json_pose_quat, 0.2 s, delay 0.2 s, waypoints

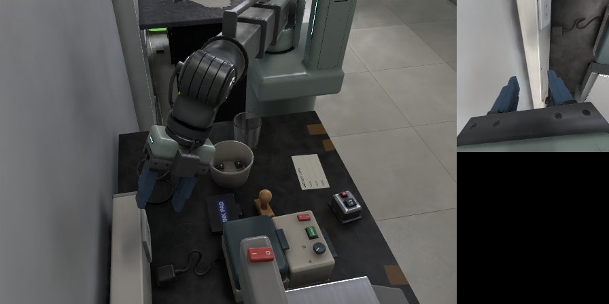R 465 771 302, 42 22 -88, -89 -9 -45, 53. Camera 430 1193 818, -13 -70 -70, -98 18 0
{"arm": {"position": [0.465, 0.771, 0.302], "rotation": [0.230, -0.732, 0.635, -0.089], "gripper": 0.053}}

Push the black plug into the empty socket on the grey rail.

{"arm": {"position": [0.462, 0.758, 0.213], "rotation": [0.219, -0.883, 0.344, -0.233]}}
